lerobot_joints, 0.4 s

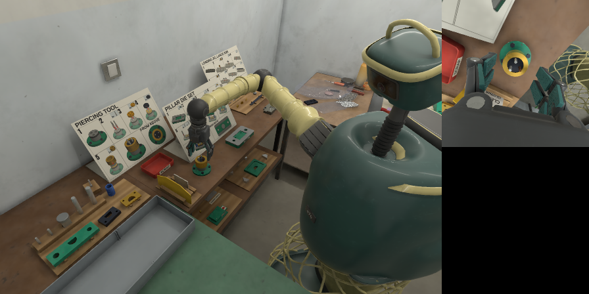R joints 134 88 53 130 96 95 163, 498 -448 106, 0 0 -100, -85 52 0, 78. Torso joints 530. Base. Camera 605 436 866, -17 -76 -63, -98 22 0
{"j1.pos": 133.9, "j2.pos": 88.0, "j3.pos": 53.4, "j4.pos": 130.2, "j5.pos": 96.0, "j6.pos": 94.7, "j7.pos": 163.4, "grip.pos": 70, "t1.pos": 530.0, "forward.pos": 0.0, "left.pos": 0.0, "turn_left.pos": 0.0}

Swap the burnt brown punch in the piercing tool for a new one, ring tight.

{"j1.pos": 133.2, "j2.pos": 88.5, "j3.pos": 52.6, "j4.pos": 130.5, "j5.pos": 94.8, "j6.pos": 93.8, "j7.pos": 163.2, "grip.pos": 70, "t1.pos": 529.9, "forward.pos": 0.0, "left.pos": 0.0, "turn_left.pos": 0.0}
